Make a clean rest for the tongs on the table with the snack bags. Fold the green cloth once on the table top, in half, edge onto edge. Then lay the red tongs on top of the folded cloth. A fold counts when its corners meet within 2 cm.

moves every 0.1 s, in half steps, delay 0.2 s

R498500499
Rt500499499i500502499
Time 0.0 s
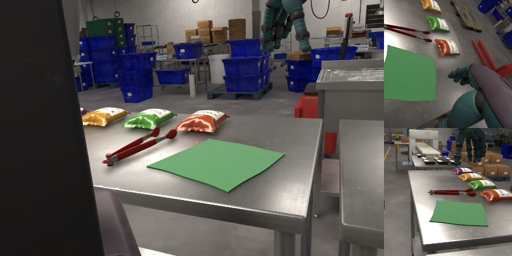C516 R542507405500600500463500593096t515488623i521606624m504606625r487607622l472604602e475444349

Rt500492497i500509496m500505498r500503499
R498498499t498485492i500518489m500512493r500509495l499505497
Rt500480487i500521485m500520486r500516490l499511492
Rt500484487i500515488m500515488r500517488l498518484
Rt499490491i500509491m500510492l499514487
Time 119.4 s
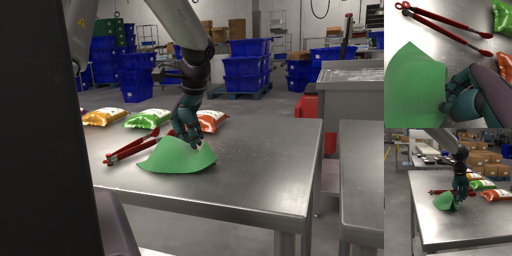C516 R494563441522595478441531575003t515536625i521556625m504554625r487548622l473551609e471449370

R477414492539476496500
R475416496539478498500
R472418496540482501500
R469422499541486504500
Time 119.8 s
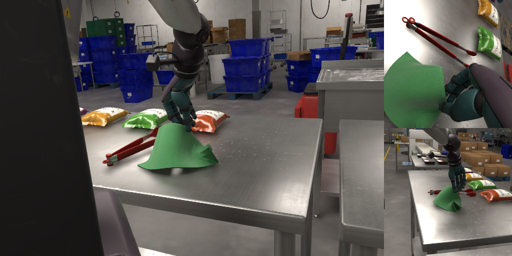C516 R490549441526597502432517572003t515537625i521555625m504553625r487548622l473551609e466443356

R466424500540488506500
R466432500537488506500
R470442502534490505500
R477454501528492504500
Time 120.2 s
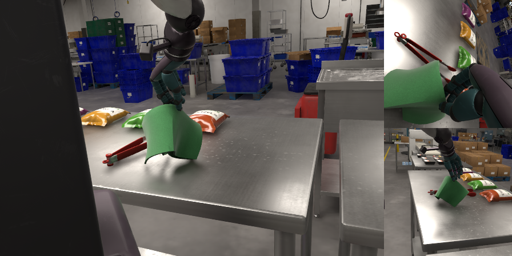C516 R485536442523594526426499568003t515537625i521555625m504554625r487548622l473551609e459440345

R483466502520494504500
R490478501512496502500
hold
hold
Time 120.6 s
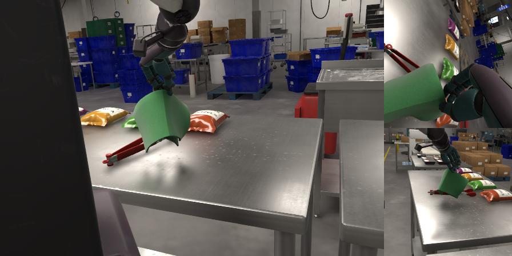C516 R481528442519589542423487563003t515537625i521555625m504554625r487548622l473551609e456439341

R501498498
hold
hold
hold
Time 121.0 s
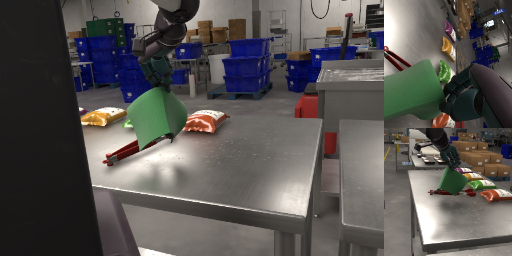C516 R480528443519588543423486562003t515537625i521556625m504554625r487548622l473551609e455439341

hold
R501500498
hold
hold
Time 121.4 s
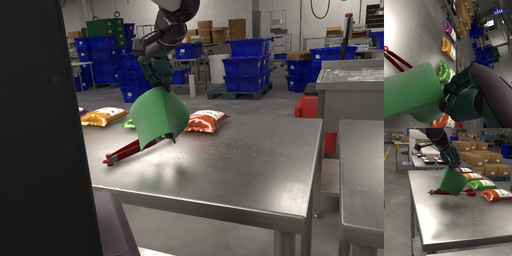C516 R481528443519588543423486562003t515537625i521556625m504554625r487548622l473551609e455439341

hold
hold
hold
hold
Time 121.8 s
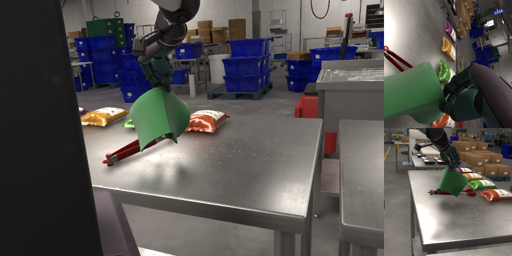C516 R481528442519588543423486562003t515537625i521556625m504554625r487548622l473551609e455439341

hold
hold
hold
hold
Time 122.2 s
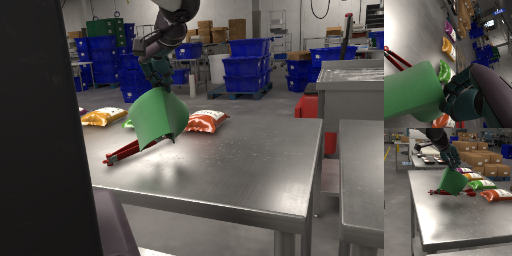C516 R481528442519588543423486562003t515537625i521556625m504554625r487548622l473551609e455439341

hold
hold
hold
hold
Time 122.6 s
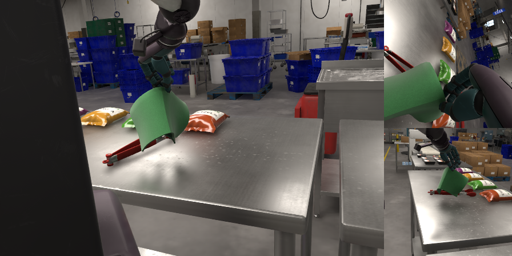C516 R481528443519588543423486562003t515537625i521556625m504554625r487548622l473551609e455439341

hold
hold
hold
hold
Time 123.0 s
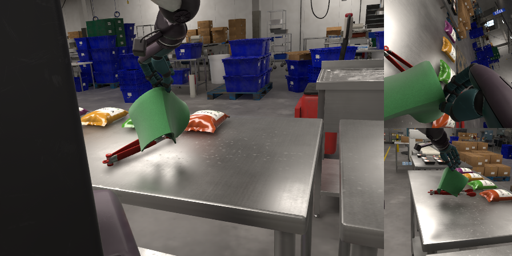C516 R481528443519588543423486562003t515537625i521556625m504554625r487548622l473551609e455439341

hold
hold
hold
hold
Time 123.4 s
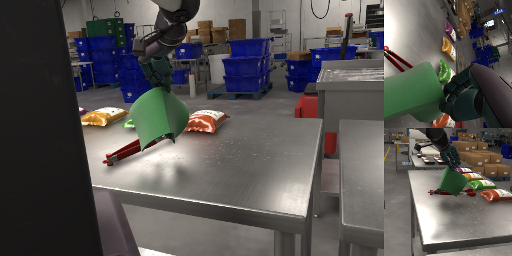C516 R481528443519588543423486562003t515537625i521556625m504554625r487548622l473551609e455439341

R517506502501492503500
R533514506500482504500
R553526511499470506500
R565532514500462509500
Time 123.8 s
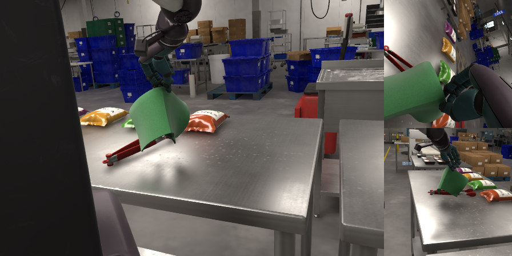C516 R482528443516588544421485559003t515537625i521556625m504554625r487548622l473551609e458440343

R573536516499458511500
R572536514501458512500
R554534504502468513500
R534528491508480515500
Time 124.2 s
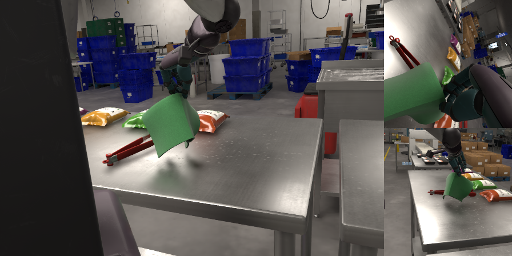C516 R493534446501589545410481540003t515537625i521556625m504554625r487548622l473551609e475445355

R507520474511498517500
R489514465514510521500
R479508464513516518500
R478506470512516516500
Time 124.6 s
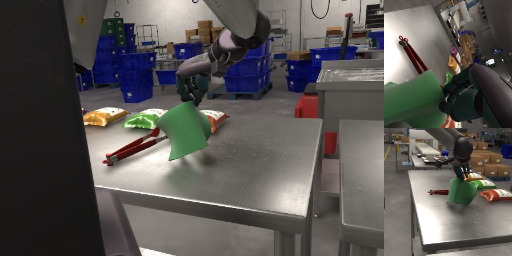C516 R496538443490586550411470534003t515537625i521556625m504554625r487548622l473551609e483448357

R485502481
R492502489
hold
hold
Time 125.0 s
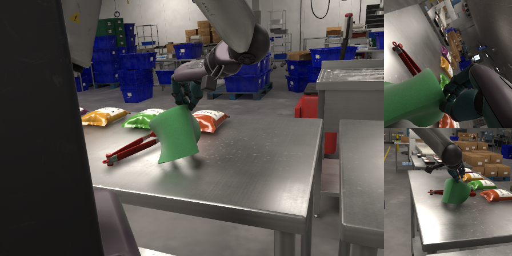C516 R493539440488583555415463538003t515537625i521556625m504554625r487548622l473551609e482447354

hold
hold
hold
R498498499
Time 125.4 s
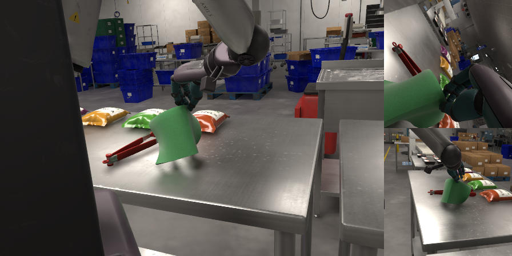C516 R493539440488583555415462538003t515537625i521556625m504554625r487548622l473551609e482447354

R496498498
hold
hold
hold
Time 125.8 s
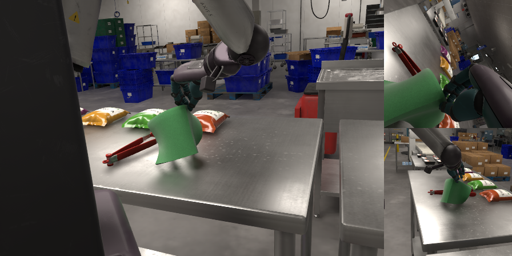C516 R493539440488583555415462538003t515537625i521556625m504554625r487548622l473551609e482447354

hold
hold
hold
hold
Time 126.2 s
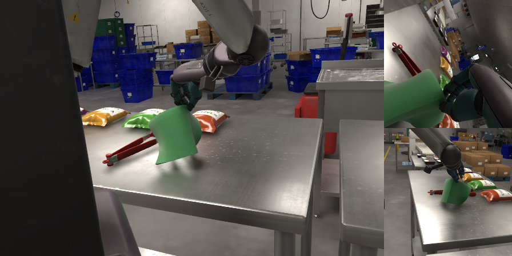C516 R493539440488583555415462538003t515537625i521556625m504554625r487548622l473551609e482447354

R509508487500498500500
R520518472501494498500
R533528456499492497500
R538536446498490495500
R541540440498490495500
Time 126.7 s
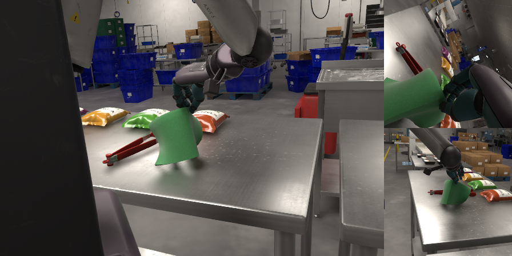C516 R496541436487583555414463536003t515537625i521556625m504554625r487548622l473551609e484448354

R542542439498488495500
R545542438498488495500
R545542438498488495500
R545542438497488494500
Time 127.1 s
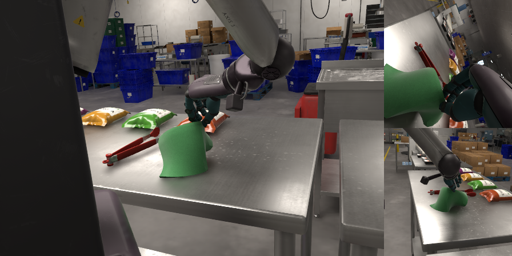C516 R503548426486583553411466530002t515537625i521556625m504553625r487548622l473551609e489451353

R542542439498488492500
R537538443498490495500
R534534450498492495500
R527526462499492497500
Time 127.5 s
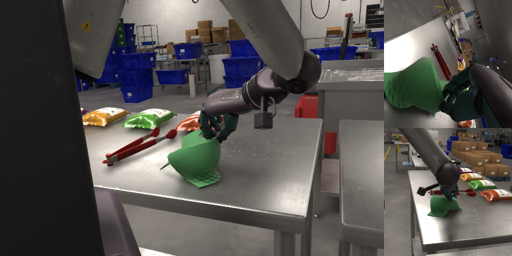C516 R510555416486584552408470525002t515537625i521556625m504553625r487548622l473551609e495454352

R521520470499494497500
R512512482499496497500
hold
hold
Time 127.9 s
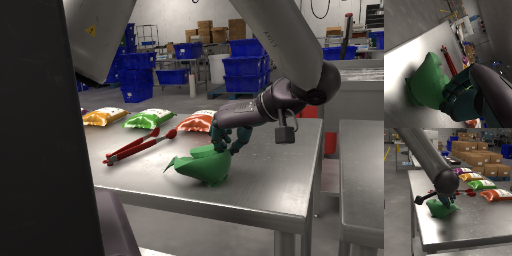C516 R514559410486585551407471521003t516536625i521556625m504553625r487548622l473551609e499456352

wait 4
R497500501
hold
hold
R502482496497506496500
R506464489496512491500
R511440483491518486500
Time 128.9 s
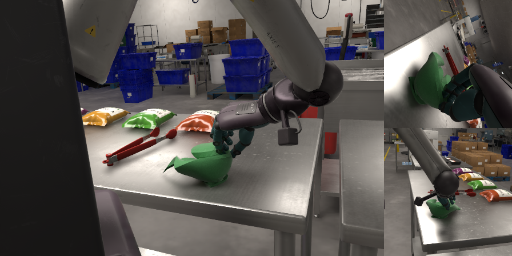C516 R514559410486585551406472521003t516536625i521556625m504553625r487548622l473551609e498456352

R513428480491522484500
R518420475490524481500
R520420472491526479500
R524424468487528477500
